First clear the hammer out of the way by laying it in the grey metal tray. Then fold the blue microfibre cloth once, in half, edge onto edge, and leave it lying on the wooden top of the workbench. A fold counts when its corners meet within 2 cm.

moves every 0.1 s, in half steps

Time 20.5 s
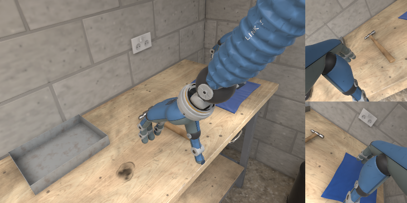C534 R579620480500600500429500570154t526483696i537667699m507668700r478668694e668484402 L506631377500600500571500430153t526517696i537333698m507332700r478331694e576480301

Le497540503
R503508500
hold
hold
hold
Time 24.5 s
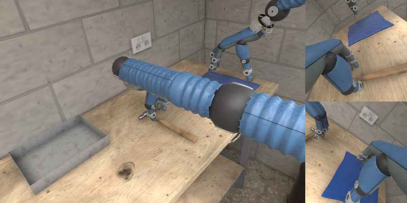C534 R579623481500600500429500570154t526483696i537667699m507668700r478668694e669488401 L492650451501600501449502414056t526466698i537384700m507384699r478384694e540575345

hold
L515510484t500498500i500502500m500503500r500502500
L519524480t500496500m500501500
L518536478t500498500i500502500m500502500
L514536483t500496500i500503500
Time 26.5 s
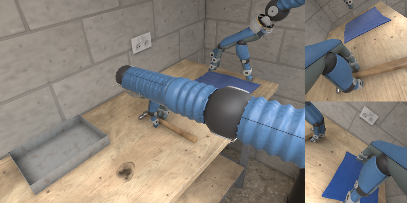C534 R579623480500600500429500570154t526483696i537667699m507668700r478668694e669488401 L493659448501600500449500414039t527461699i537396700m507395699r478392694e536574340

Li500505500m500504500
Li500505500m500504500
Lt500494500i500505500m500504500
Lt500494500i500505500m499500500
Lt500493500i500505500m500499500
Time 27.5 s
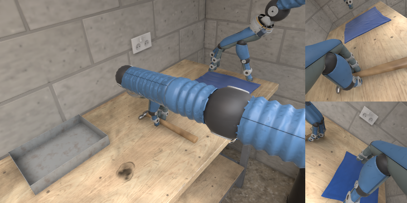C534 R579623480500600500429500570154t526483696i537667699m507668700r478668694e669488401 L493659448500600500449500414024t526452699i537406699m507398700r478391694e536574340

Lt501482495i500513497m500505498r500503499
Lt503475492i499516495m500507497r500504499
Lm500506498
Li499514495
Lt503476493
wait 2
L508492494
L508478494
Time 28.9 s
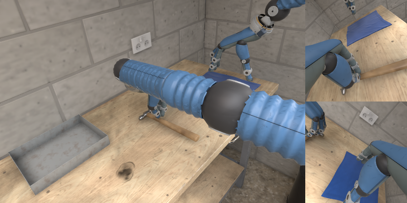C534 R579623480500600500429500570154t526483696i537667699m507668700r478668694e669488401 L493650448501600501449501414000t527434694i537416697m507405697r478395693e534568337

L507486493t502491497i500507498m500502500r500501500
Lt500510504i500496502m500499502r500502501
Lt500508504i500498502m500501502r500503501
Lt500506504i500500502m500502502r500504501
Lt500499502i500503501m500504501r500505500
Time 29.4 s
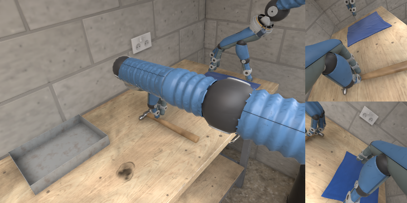C534 R579623481500600500429500570154t526483696i537667699m507668700r478668694e669488401 L493649448501600501449501414006t527442698i537414700m507406699r478398694e534568337

Lt500496500i500503500m500505500r500506500
Lt499501500i500495501m500497500r500497500
Lt500507500i499495501m500495500r501495499
L508496494t500508500i499495501m500495500r502490503
Lt500509500i499495501m500495500r502490503
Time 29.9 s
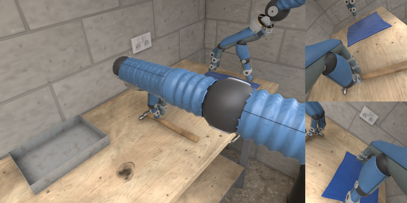C534 R579623480500600500429500570154t526483696i537667699m507668700r478668694e669488401 L493649448501600501449501414010t526444698i536411701m507405700r479397693e534568337

Lt499511500m500495499r500490502
Lt498512500i500495500m500495499r499490502
Lt498513500i500495500m500495499r498489502
Lt498511499i500495500m500495499r499489502
Li500495500m500494500r499489501
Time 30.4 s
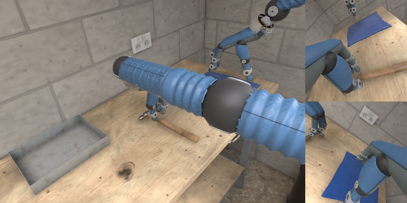C534 R579623480500600500429500570154t526483696i537667699m507668700r478668694e669488401 L493649448501600501449501414036t524463698i536403701m507397698r478379698e534568337

Li501495500m500493501r499489501
Lt500501500i501495500m500492501r499489501
Li500495500m500492501r499489500
Li500495500r500489500
Li500495500m500497500r500489499
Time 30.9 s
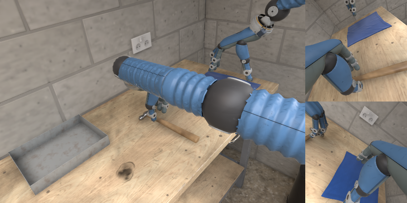C534 R579623480500600500429500570154t526483696i537667699m507668700r478668694e669488401 L493649448501600501449501414049t523466697i536397701m507386699r477363699e534568337

Li500495500r500489499
Li500495500r499489499
Li500495499r499489499
Li500495499r499489498
L510494493i500495499r499489498
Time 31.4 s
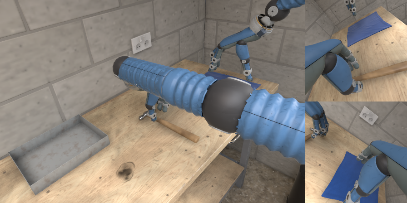C534 R579623480500600500429500570154t526483696i537667699m507668700r478668694e669488401 L493649448501600501449501414053t523466698i536389701m507384699r476345698e534568337

L511492491r499489498
Lr499489497
L510494493r499489497
Lr499489497
Lr499489496
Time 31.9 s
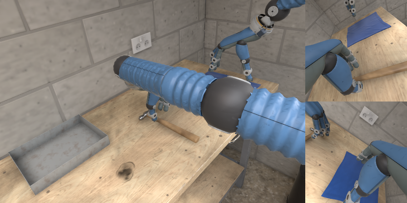C534 R579623480500600500429500570154t526483696i537667699m507668700r478668694e669488401 L494649447501600501449501414055t523466698i536385700m507384699r475327694e534566336

Lr499489496
Lr499490496
L508504494r499490495
L515516493501498501500r499490495
L520532494501496501500r499490495
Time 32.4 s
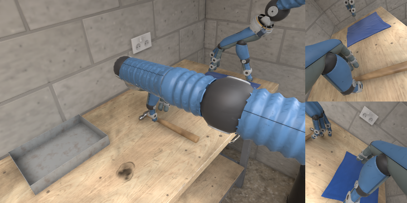C534 R579623480500600500429500570154t526483696i537667699m507668700r478668694e669488401 L494649447501600501449501414055t523466698i536385700m507384699r473308686e533566335

L520542497r500490494
L521542504503496500500r500490494
L527534512503494500500r499490494
R503498500 L531520519501490501500r499491494
L536506521500488500500r499491493
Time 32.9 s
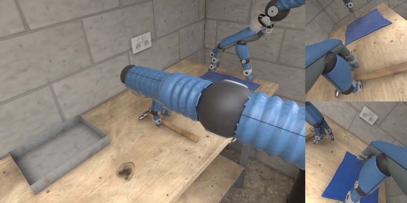C534 R579623481500600500429500570154t526483696i537667699m507668700r478668694e669488401 L498658449501600502452502412055t523466698i536385700m507384699r472292677e531566332

L534498522500486500500r499492493
L536496521500484500500t501498500r499492493
L530496521501484501500r499492493
L529494519501484501500r500493494
L527496521503484500500r500496496
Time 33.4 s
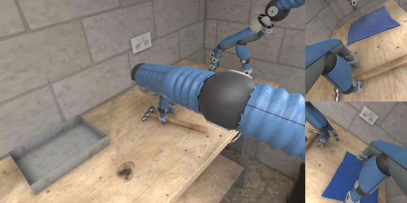C534 R579623480500600500429500570154t526483696i537667699m507668700r478668694e669488401 L503658454500600501462501408055t524465698i536385700m507384699r471279666e532560332

L526496522503484500500
L524496524503484500500
L523496525501484501500t500499500
L522494524500484500500
L517494522500486500500
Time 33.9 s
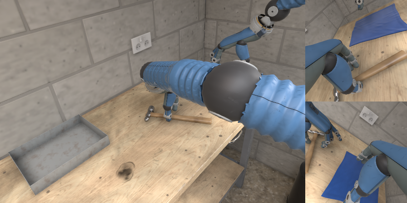C534 R579623480500600500429500570154t526483696i537667699m507668700r478668694e669488401 L507658458500600502472502404055t524465698i536385700m507384699r471278664e534556333

L514494517t501498500
L510496510501494501500
L507498504501498501500
hold
L504496499
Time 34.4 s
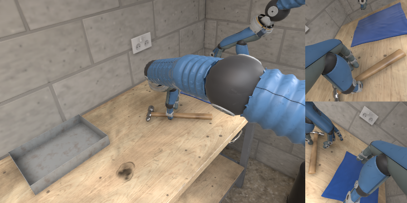C534 R579623480500600500429500570154t526483696i537667699m507668700r478668694e669488401 L509658461500600502477502403054t524465698i536385700m507384699r471278664e535555334

hold
Lt500499500
hold
hold
hold
L503498500
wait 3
L489496495
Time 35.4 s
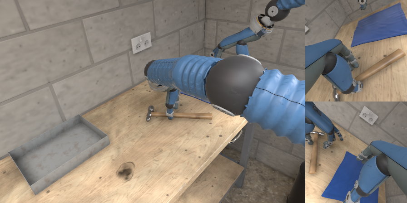C534 R579623481500600500429500570154t526483696i537667699m507668700r478668694e669488401 L509658461500600502477502403054t524465698i536385700m507384699r471278664e535555334

L474494492
L456492488
L449490487
L447492488
L449494495
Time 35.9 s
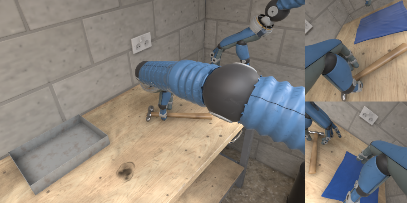C534 R579623481500600500429500570154t526483696i537667699m507668700r478668694e669488401 L501657459500600502477502403054t524464698i536385700m507384699r471278664e534559335

L453498499
L462504502
L475510500
L487514499
L497512497
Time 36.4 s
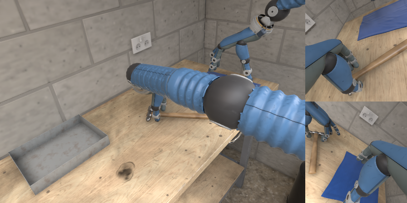C534 R579623481500600500429500570154t526483696i537667699m507668700r478668694e669488401 L493659460501600502477502403053t524464698i536385700m507384699r471278664e536567339

hold
hold
hold
Lt497513500i501507500m500505501
Li502506500m499509498
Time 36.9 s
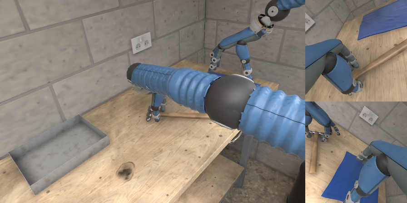C534 R579623481500600500429500570154t526483696i537667699m507668700r478668694e669488401 L493659460500600502477502403054t524467698i537388700m507387700r471278664e536567339

Lt499499500i502511498m500510497
Lt502481500i501511498m500510497
Lt502480499i500510497m500510496
Li500510497m500510496
Li500510497m501510496
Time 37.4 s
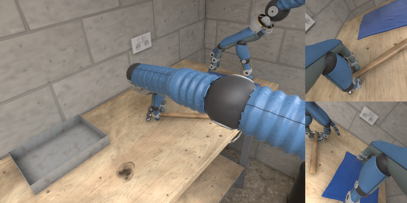C534 R579623480500600500429500570154t526483696i537667699m507668700r478668694e669488401 L493659460500600502477501403024t525453697i539403697m507403694r471278664e536567339

Li500510497m501509496
Li499510496m501509495
Li499510496m500509495
Li499510496m500509495
Li499510496m500509495
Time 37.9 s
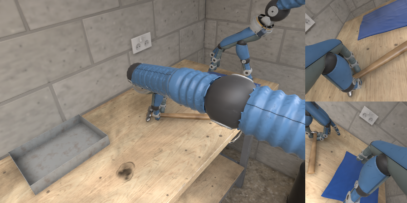C534 R579623481500600500429500570154t526483696i537667699m507668700r478668694e669488401 L493659461500600502477502403017t524456697i538412694m507413689r471278664e536567340

Li499509496m501509495
L504502493i499509496m501508495
Lt501495500i499507497m500505497
L503502489t500498500i500501500m500501499
L503502486t500500499i501498501m499498501
L503502486t500501500i501496501m500497501
hold
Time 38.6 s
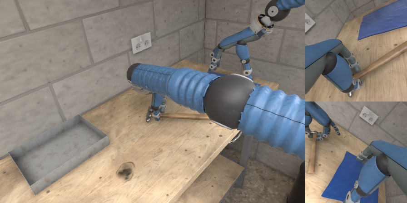C534 R579623481500600500429500570154t526483696i537667699m507668700r478668694e669488401 L493659460500600502477502403019t524457697i538412693m507413689r471278664e535567338

L504502490m500499500r500501501
L504504493t500504500i500493502m500492503r502513510
L504504493i500492502m500491503r502516511
Lt501505500i500492502m500494502r501514510
Lt501506501i500498500r500508505
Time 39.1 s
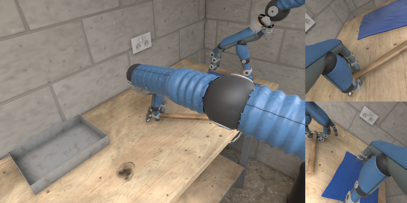C534 R579623480500600500429500570154t526483696i537667699m507668700r478668694e669488401 L493659459500600502477502403029t524457697i538402696m507403692r473293675e535566338

Li500501500m500501500r500506503
Lt500506502r500506503
Lt500506501r500506503
Li500501500r500506503
Lt500506501r500507503
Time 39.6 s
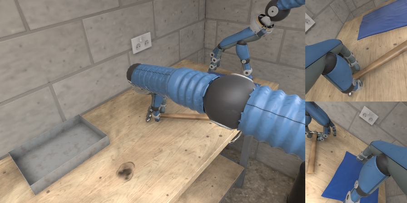C534 R579623481500600500429500570154t526483696i537667699m507668700r478668694e669488401 L493659459500600502477502403030t525460697i538403696m507404692r473304681e535566338

Lr500507503
Lr500506503
Lr500506502
Lr500506502
Lr500506502
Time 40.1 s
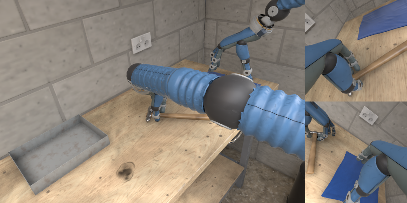C534 R579623481500600500429500570154t526483696i537667699m507668700r478668694e669488401 L493659459500600502477502403031t525461698i538403696m507404692r473313684e535566338

Lr500506503
Lr500507503
Lt500503501r500507503
Lr500507502
Lr500506502
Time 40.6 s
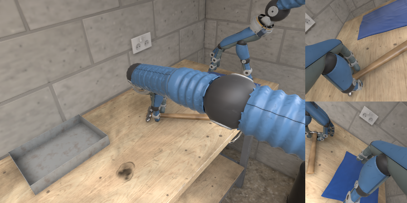C534 R579623481500600500429500570154t526483696i537667699m507668700r478668694e669488401 L493659459500600502477502403031t525461698i538403696m507404692r473324689e535566338

Lr500506502
Lt500503500r500506503
Lr500507503
Lr500507503
Lr500507502
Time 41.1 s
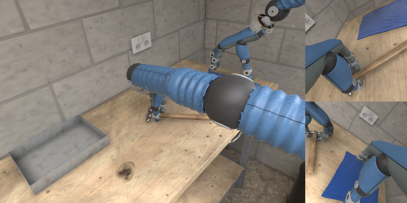C534 R579623481500600500429500570154t526483696i537667699m507668700r478668694e669488401 L493659459500600502477502403031t525461698i538403696m507404692r473335693e535566338

Lr500507502
Lr500507502
hold
hold
hold
Lt502510500i499478504m500477507r504531500
